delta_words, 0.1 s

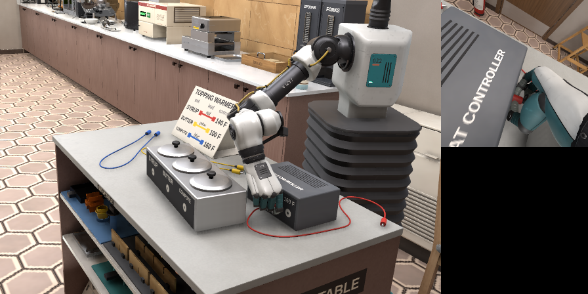R 153 571 1163, 8 97 23, 43 17 -89, 2, tips 16 34 106, 19 58 107, 7 45 63, -10 43 56, -22 42 51. Base. Camera 600, 2 33 94, 100 -5 0

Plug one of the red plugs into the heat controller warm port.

R right 4 down 1 away 2 ccw 1 close 2t504507497i502491495m500500500r500500500l500500500 B500500500
